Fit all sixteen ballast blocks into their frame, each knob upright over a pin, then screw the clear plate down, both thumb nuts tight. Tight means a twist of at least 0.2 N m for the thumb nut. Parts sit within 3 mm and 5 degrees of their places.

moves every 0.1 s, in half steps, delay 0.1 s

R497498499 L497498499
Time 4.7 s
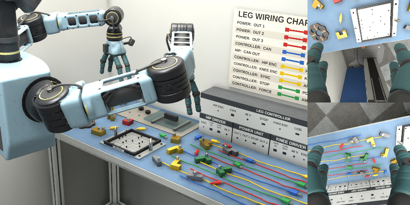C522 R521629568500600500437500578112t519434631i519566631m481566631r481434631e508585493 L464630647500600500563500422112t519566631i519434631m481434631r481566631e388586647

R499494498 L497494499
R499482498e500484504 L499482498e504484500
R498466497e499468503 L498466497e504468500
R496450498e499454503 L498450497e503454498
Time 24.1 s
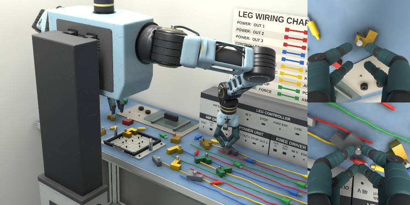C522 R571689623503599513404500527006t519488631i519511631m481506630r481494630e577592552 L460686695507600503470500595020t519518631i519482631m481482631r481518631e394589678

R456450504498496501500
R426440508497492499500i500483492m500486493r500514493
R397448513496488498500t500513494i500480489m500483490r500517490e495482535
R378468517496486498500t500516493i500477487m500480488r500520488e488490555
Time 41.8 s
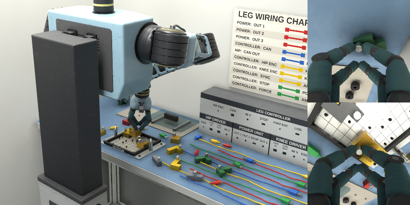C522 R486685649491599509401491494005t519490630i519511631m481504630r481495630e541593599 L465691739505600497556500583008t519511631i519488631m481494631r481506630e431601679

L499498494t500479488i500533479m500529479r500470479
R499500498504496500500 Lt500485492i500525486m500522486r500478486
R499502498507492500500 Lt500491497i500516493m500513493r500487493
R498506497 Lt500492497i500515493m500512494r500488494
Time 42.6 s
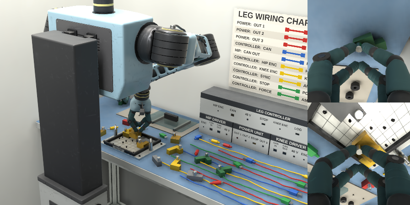C522 R486687649491599512401492490005t519490630i519511631m481504630r481495630e541594599 L465691739505600497556500583006t519511630i519489631m481495630r481506630e431601679

Lt500491496i500515493m500513493r500487493
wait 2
R500498496502500499500
hold
R500502496t499519491i500465475
R501506497
R501508497
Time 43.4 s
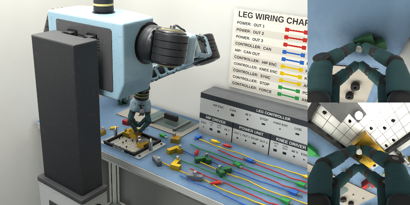C522 R486687649491599512401492490005t519490630i519511631m481504630r481495630e541594599 L465691739505600497556500583006t519511630i519489631m481495630r481506630e431601679

R501506497
R500504496
hold
hold
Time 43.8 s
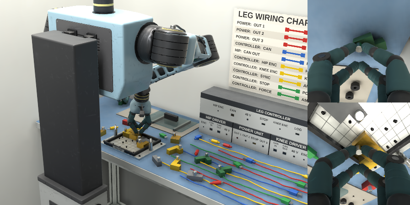C522 R486689649491599512401492490005t518490631i519511631m481504630r481495630e541595599 L465691739505600497556500583006t519511630i519489631m481495630r481506630e431601679

hold
Rt500510496i500481490m500484491r500516491 L500494496
Rt501500500i500501500m500501500r500501500 L500492496
Rt500498500i500502500m500502500r500498500 L500488496
R501500497t500496500i500503500m500504500r500496500 L499484494
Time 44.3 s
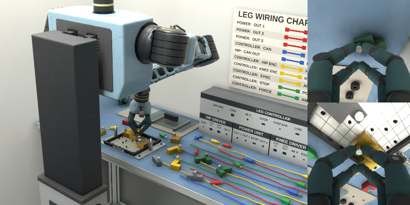C522 R486689649491599512401492490008t519489631i519513631m481506631r481494630e541595599 L465691739505600497556500583007t519511630i519489631m481495630r481506630e430601679

Rt500493500i500506500m500509500r500491500 L498476489500502500500
R501496497t500493500i500507499m500510500r500491500 L501466481500506500500t500490496i500517492m500514492r500485492
R500484496t500497500i500503499 L504446459500520500500
R500472496502498499500r500495501 L509432431502534499500t499488495i500520490m500517490r500482490
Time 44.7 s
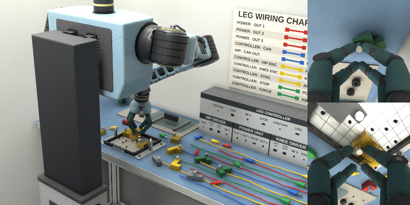C522 R486688649491599512401492490021t519482631i519519631m481515631r481486630e541595599 L465687737505600497558500582007t519512630i519489631m481495630r481506630e423595682

R505456485502488499500i500499500 L509434400502550499500t499485493i500523487m500521487r500479487
R513446470504472500500 L512450380501562497500t500483492i500526485m500523485r500476485e424450500
R529454442507444500500 L513472370499568498500t500481491i500529483m500526483r500474483e448466498
R543472415511418503500e576454456 L515486369497570499500t500479489i500531480m500528480r500471480
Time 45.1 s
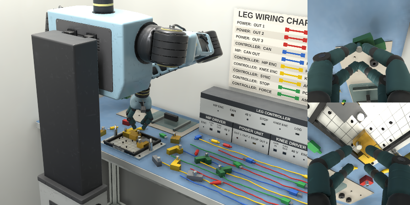C522 R487681646490599513402493479020t519482631i519518631m481517631r481482631e547588596 L467677720504600497580498560006t518511630i519490630m481495630r481505630e408585683

R557488391515396505500e584452442 L516494371497570499500
R564494378514386508500 L515496374499570498500
R567496372513380511500 L512498373498570497500r500472480
R569496371510380513500e589494389 L512498376498570497500
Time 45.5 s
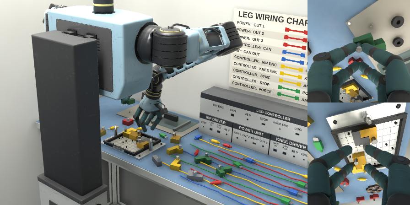C522 R497678627479597512434495425020t519482631i519518631m481518631r481482631e563580584 L469676698503600496598498521005t518511630i519490630m481495630r481505630e402584682

R571498371508378514500e584524369 L512498376496570498500
R575500369505378516500e568532366 L515498378497572499500
R579500369501378518500e550526374 L514498379497570499500
R582500370497378518500e532522392 L515498381499570498500
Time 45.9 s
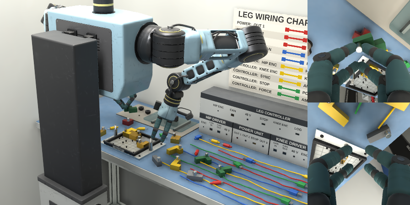C522 R511677601466594494513498401020t519482631i519518631m481518631r481482631e576583561 L472676673502600493596496472005t518511630i519490630m481495630r481505630e404584682

R583500372492378518500e521514412 L513498382496570498500
R582502374489378518500e511520427 L512498385496570498500
R580516382488382516500e503524450 L513498386496570498500
R576530392486390512500e499530466 L515498390497568499500
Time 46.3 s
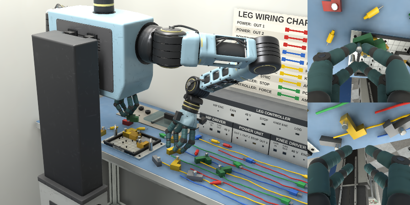C522 R526678578471589466577500436020t519482631i519518631m481518631r481482631e578587545 L474676652500600492575495434005t518511630i519490630m481495630r481505630e412585683

R562536416488412507500e496526486 L514502400497560499500
R542534441490438503500e495526496 L512506417497550499500
R523522468494466501500 L507512443497534499500
L503514468499520498500
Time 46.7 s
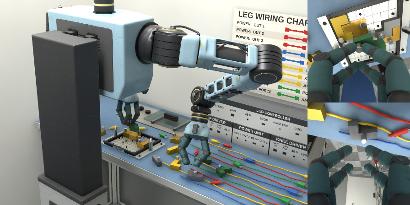C522 R534683567485586452596501472020t519482631i519518631m481518631r481482631e578591543 L476677638497600492551494414005t518511630i519490630m481495630r481505630e424588683

R500502496 L499510487
hold
hold
R499500498
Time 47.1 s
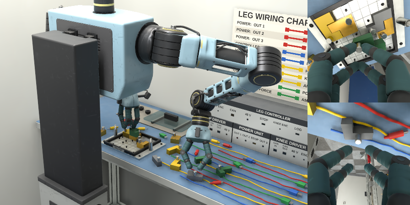C522 R535684566487586451597501475020t519482631i519518631m481518631r481482631e578591543 L476679635497600491546494412005t518511630i519490630m481495630r481505630e426589683

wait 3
R497500499 L498500501
R496500500 L498502504
hold
hold
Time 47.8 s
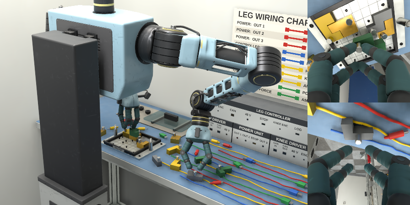C522 R535684566487586451597501475020t519482631i519518631m481518631r481482631e578591543 L476679636497600491546494412005t518511630i519490630m481495630r481505630e426589683

hold
R500510500t500502500i500499500m500499500r500502499 L498500497502496503500
R500520500501500497500i500497499m500497499r500505498 L498504497504492507500i499531479
R500524500t500506498i500490497m500490497r500512496 L498512497504492507500i499531479
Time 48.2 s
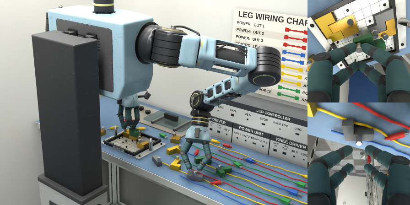C522 R535686566487586451597500475017t519484631i519517631m481517631r481483631e578592544 L476680636495600492548496412005t518511630i519490630m481495630r481505630e427589683

R499522498t500501499i500498499m500497499r500503499 L497518499i499531479
Rt500505498i500493498m500493498r500507498 L497518499i499531479
Rt500498501i500504502m500504502r500495502 L497514499500500500500i499531479
L499512498i499531479
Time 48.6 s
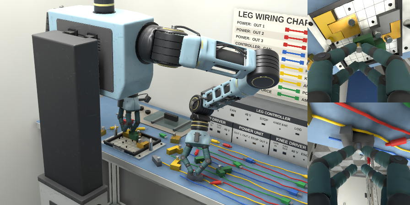C522 R535689566488586451597500475011t519486630i519514630m481512630r481489629e577594545 L476683636493600493550498413005t518511630i519490630m481495630r481505630e429591682

R499500498t500497502i500504502r500494502 L499510498t501480489i499531479
L501514497i499531479
L502518499i499531479
L502518499i499532479
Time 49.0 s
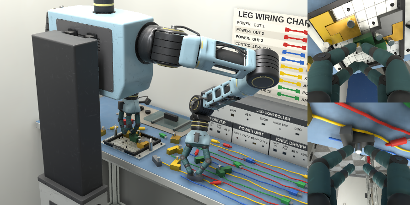C522 R535689566488586451597500475016t519484631i519516631m481515631r481484631e577594545 L476686636493600493550498413005t519511630i519490630m481495630r481505630e430593682

L500514500i499532479
L499510498i499532479
L499508498i499532479
L499504498i499532479
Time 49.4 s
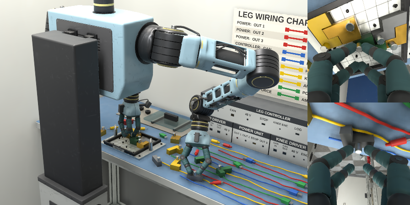C522 R535689566488586451597500475016t519484631i519516631m481515631r481484631e577594545 L477689636493600493550498413005t519511630i519490630m481495630r481505630e430594681

Li499532479
Li499532479
Li499532479
Rt500499500 Li499532479
Rt500505500i500495500m500495500r500504500 L499500498t500485493i499525486m500522486r500478486
Lt500495498i500509496m500508496r500492496
R497502499501500502500t500505500i500495500m500495500r500504500 Lt500501500i500499500m500499500r500501500
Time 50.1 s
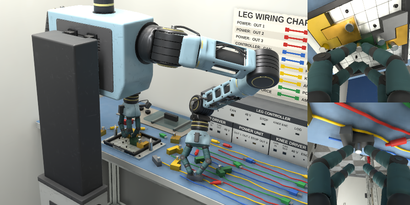C522 R535689566488586451597500475010t519487631i519513631m481512631r481487631e577594545 L477689636493600493550498413006t519511630i519489630m481495630r481505630e430595681

Rt500501500i500495500m500495500r500504500 Lt500503500i500497500m500497500r500503500
Ri500499499m500495500r500504500 Lt500505500i500495500m500495500r500505500
Rm500495500r500504500 L500498500t500506500i500494500m500491500r500509500
Rm500496500r500504500 L498496501t500504501i500493501m500491501r500509501
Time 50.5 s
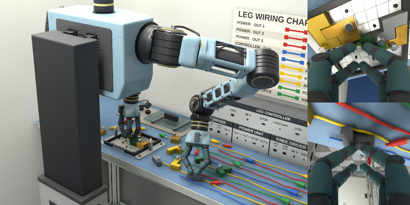C522 R535689566487586452597500475009t518487632i519513631m481507631r481491631e577594545 L477689636493600493550497413015t519517630i519485630m481489630r481511630e430595681

Rm500497500r500504500 L498486501t500501501i500493501
Rt500504498i500494498m500495497r500505498 L496474500i500498501m500496501r500504501
Rt500513494i500481492m500482490r500517491 L487458505500492500500i500501500
Rt500520489i500470483m500472481r500528482 L471448514500478500500
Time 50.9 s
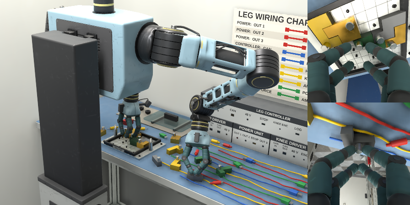C522 R535689566487586451597501475008t518488631i519513631m481505631r481493631e577594545 L476686636493600493550497414022t519518631i519480631m481483631r481517631e428592682

Rt500522488i500468480m500469478r500530479 L444458530503454501500
L416474546504432500500
L395490558504416500500
L389502564504410500500
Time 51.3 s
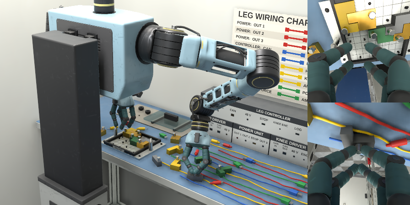C522 R535689566487586451597500475005t518490630i519511630m481504630r481494630e577594545 L464679644497600493578498438020t519518631i519482631m481483631r481518631e407588682

R499496498t500519490i500472483m500473481r500527482 L401518557505418501500
R499492498t500521489i500469481m500470479r500529480 L420532546504434502500
R498480504500496500500t500519490i500472483m500473481r500527482 L451538528504460502500
R493468511500488500500t500514494i500479490m500480488r500520489 L476534514501480502500
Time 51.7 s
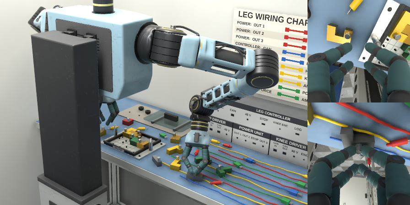C522 R535688566487586451597500475005t518490630i519511630m481504630r481494630e577593545 L450683653500600494597499474020t519518631i519482631m481482631r481518631e388587676

R480444534500466500500t500509497i500486494m500486493r500513493 L491522505
R467422558500440500500t500511496i500484493m500485492r500515492
R454420584502416499500t500513494i500480490m500481489r500518489
R444432599502402499500t500516493i500477488m500478487r500522487
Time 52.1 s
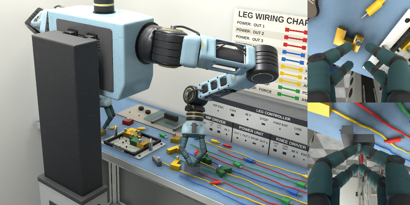C522 R531676576503587450600500507006t518489631i519511631m481504630r481494630e576590557 L448686654499600494598500479020t519518631i519482631m481482631r481518631e388588675

R437458608501394502500t500517491i500474485m500475484r500525485
R437480610501392502500t500519490i500471483m500473481r500527482
R437494610501392502500t500521488i500468479m500470478r500530479
R437498612501392502500
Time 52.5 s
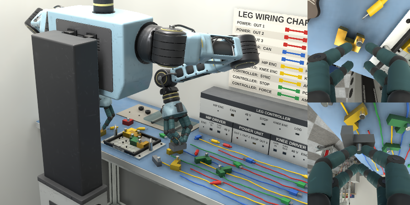C522 R520671597533587463574501568005t518490630i519511631m481504630r481494630e562589583 L448686654499600494598500479020t519518631i519482631m481482631r481518631e388588676

R437500612502392503500t500520489
R436500613502392503500
R434500614502392503500
R434498614502392503500
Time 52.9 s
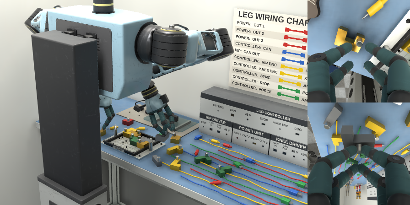C522 R511671615547587487524502597004t518490630i519511630m481504630r481494630e546587598 L448686654499600494598500479020t519518631i519482631m481482631r481518631e388588676

R432498615502390503500
R432500615502392503500e455494521
R436512609502396503500e474522508
R442524596501406502500e480536502
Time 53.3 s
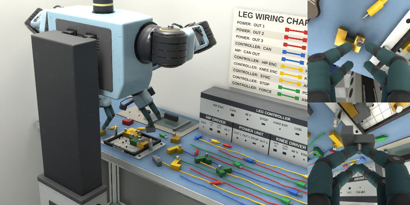C522 R497672640542588521451503587004t518490630i519511630m481504630r481494630e536586603 L448686654499600494598499479020t519518631i519482631m481482631r481518631e388588676

R457532571501430502500
R473532545501454502500
R489522520
R499510505
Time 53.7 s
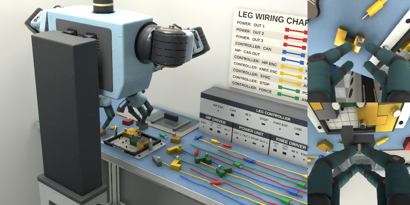C522 R490677651533588533425503566004t518490630i519511630m481504630r481494630e532590603 L448686654499600494598499479020t519518631i519482631m481482631r481518631e389588676

hold
R502500496501498502500
hold
hold
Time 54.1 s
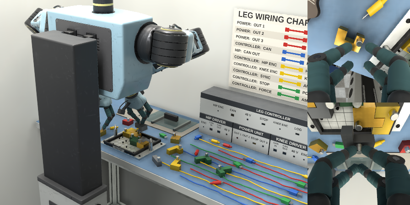C522 R491678651532588534424502565004t518490630i519511630m481504630r481494630e533590603 L448686654499600494598499479020t519518631i519482631m481482631r481518631e389588676

hold
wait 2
R502498496 L502498496
hold
hold
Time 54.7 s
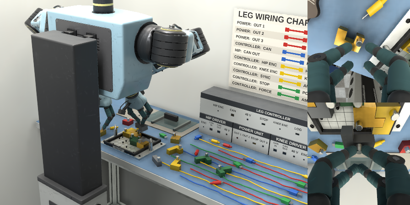C522 R491678651531588534424502565004t518490630i519511630m481504630r481494630e533590603 L448686654499600494598499479020t519518631i519482631m481482631r481518631e389588676

hold
R502500496502498503500 L500510496503500501500t499499500i500501500m500501500r500499500
R504504495505494504500 L500520496t499495498i500506498m500506498r500494498
R504510495505494504500 L500526496t500499500i500501500m500501500r500499500
R501516495 L501522497i500501500
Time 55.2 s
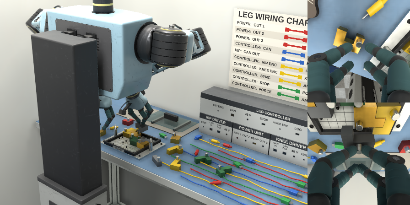C522 R491678651529588536423500563004t518490630i519511630m481504630r481494630e535590602 L448689654499600495598500479015t518515630i519484630m481485630r481515630e391589676

R500516496
R498512497 L501504497
R498510497
R500510496
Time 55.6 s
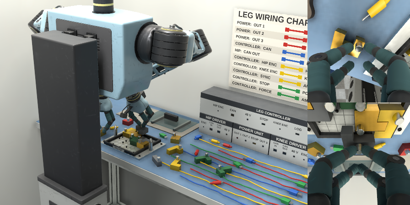C522 R491681650529588537422499563004t518490630i519511630m481504630r481494630e534592602 L448691654499600495598500479016t519516631i519484631m481484631r481516631e391590677

R500510496500502500500e498518497
R498512497500504500500e499524494
R498512497e500528493
R500512496e500526493
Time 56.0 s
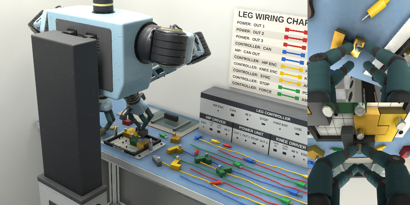C522 R491684650529588537423499564004t518490630i519511630m481504630r481494630e534596602 L448691654499600495598500479016t519516631i519484631m481484631r481516631e391590677

hold
hold
hold
hold
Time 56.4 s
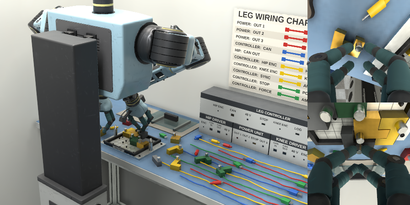C522 R491685650529588537423499564004t518490630i519511630m481504630r481494630e534598601 L448691654499600495598500479016t519516631i519484631m481484631r481516631e391590677

R499498498 Lt500495500i500504500m500505500r500495500
R497500499 L498500497
R497502499 Lt500494500i500504500m500505500r500495500
R498504497 L498500497500502500500t500499500i500504500m500505500r500495500
R500506496 Li500499500m500505500r500495500
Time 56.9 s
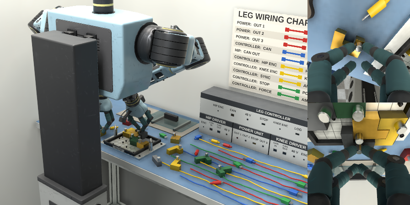C522 R491686650529588537423499564004t518490630i519511630m481504630r481494630e533598601 L448691654499600495598500479009t519512632i519487631m481489631r481511631e391590676

R501506497 Li500499500m500505500r500495500
R501504497 L501500497m500505500r500495500
Lt500490496i500513495m500511495r500489495
Lt500482491i500525487m500522486r500478486
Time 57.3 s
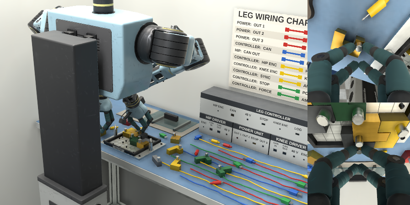C522 R491687650529588537423499564004t518490630i519511630m481504630r481494630e533599601 L448691654499600495598500478010t519513632i519487631m481493631r481507631e391590677

Lt500476487i500533480m500530478r500470478
Lt500480490i500529483m500526482r500474482
R501500497t500515493i500474485m500477485r500523486 Lt500487494i500521490m500518490r500482490
Rt500505498i500491496m500492496r500508496 L501498497500498500500t500491496i500515493m500512493r500488493
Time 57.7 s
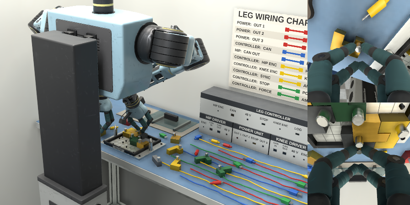C522 R491687650529588537423499564005t518490630i519511630m481504630r481494630e533599601 L448691654499600495598500478006t519510630i519489630m481495630r481505630e391590677

R501498497500498500500t500499500i500501500m500501500r500499500
Rt500497500i500503500m500503500r500497500 Li500516493
R501500497500500500500t500495500i500505500m500505500r500495500
R501498497t500493500i500507500m500511500r500492500 L501498497500502500500
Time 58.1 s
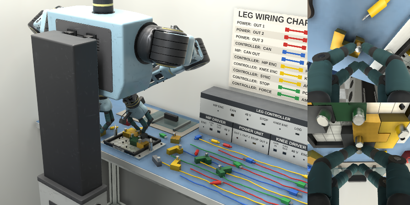C522 R491687650529588537423499564013t518486630i519515631m481508630r481490630e533599601 L448691654499600495598500479006t519511631i519488631m481495630r481506630e391590677

R501496497r500492500
R501486497m500508500
R501478495500504500500t500500501i500499500 L501494497
R511472487500520500500 L501490497
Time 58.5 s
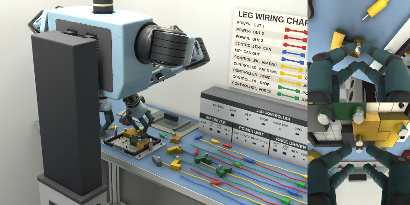C522 R491685650530588536424499565021t518482631i519519631m481517631r481483631e534597601 L448691654499600495598500478007t519511631i519488631m481495630r481506630e391590677

R522474478500542500500 L501484497
R542482464500574500500r500499501 L500476496500504500500
R554490453500598500500 L503464494500510500500
R562498444499616498500e510540481 L508442491501530502500
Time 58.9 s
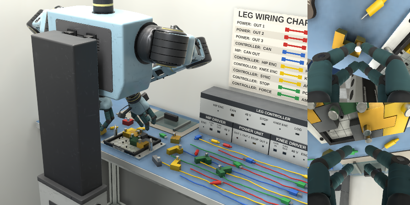C522 R497682645540589523454499589019t518482631i519518631m481518631r481482631e535598600 L448688654499600494597500476007t519511630i519488631m481495630r481506630e389589676

R566500439499622498500 L516424488501552502500
R564500435499626498500 L523418484502572503500t499489496i500519491m500514493r500486493
R563500436499626498500 L526430481502586503500t499487494i500522488m500517490r500482490
R561500437499626498500 L526454481502592503500t500485493i500525486m500521488r500479488
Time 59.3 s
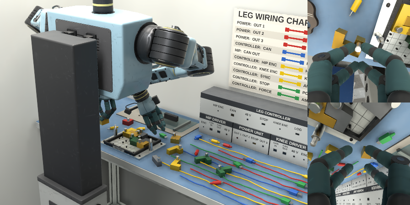C522 R509682633544589488529499596019t518482631i519518631m481518631r481482631e540605595 L452674651496600496580501440007t519511631i519488631m481495630r481505630e390585677

R559500438499624498500 L527478482502594503500t500483491i500528483m500523485r500477485
R556500440498624501500 L528492481502594503500t500481490i500531481m500526483r500474483e558496524
R555500443498624501500 L527496480502594503500t500479489i500533479m500528480r500472480e564494523
R554502446498620501500 L527498480501594502500e559494519
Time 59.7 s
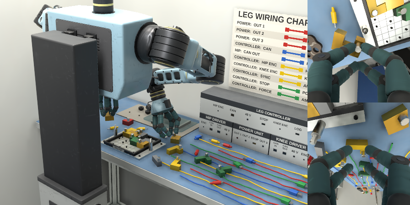C522 R519682621518589457592500539019t518482631i519518631m481518631r481482631e550609586 L457672648493600501526503403006t519510630i519489631m481495629r481505629e399584681

R550506451499612498500 L527498480501594502500r500472480e556494516
R540512461499588498500 L529498479503594501500e559494514
R525516472499562498500 L528498477504594500500e558492513
R514512485500532500500 L528498477504594500500e548506507
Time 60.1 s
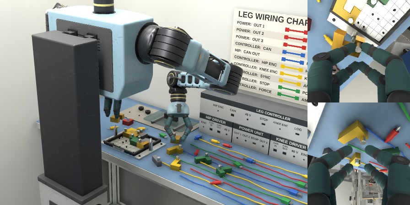C522 R525684614495588453599500489019t518482631i519518631m481518631r481482631e559612574 L462672645495600507467505406006t519510630i519489631m481495629r481505629e410583683

R505506493500514500500 L529498474502594499500e541510504
L529498474502594499500e545506502
L529498470502594499500e552496502
L529496467502594496500e554486501
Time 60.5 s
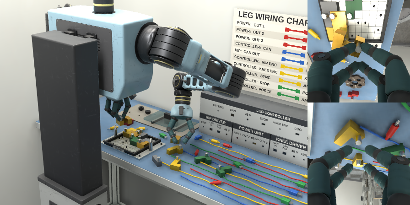C522 R526685614493588454599500485019t518482631i519518631m481518631r481482631e559613573 L467672641499600510425506434006t519510630i519489631m481495629r481505629e419584684

L530496464502594496500
L531496461502594496500
L527500459501594497500
L525514460501590497500
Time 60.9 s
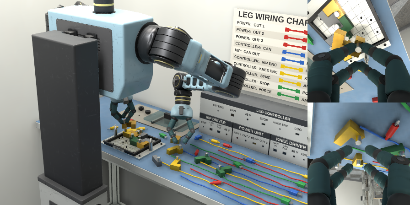C522 R526685614493588454599500485019t518482631i519518631m481518631r481482631e559613573 L473672634507599509401508488006t519510630i519489631m481495629r481505629e429582684

L522528462501580497500
L514536469501558497500
L509532479499538498500e521522493
L505520488e502518499
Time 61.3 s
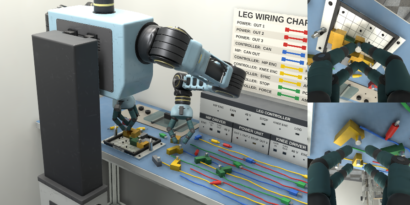C522 R526685614493588454599500485019t518482631i519518631m481518631r481482631e559613573 L476678629511599506405509529006t519510630i519489631m481495629r481505629e438584682

L500508496
Li500533478
hold
hold
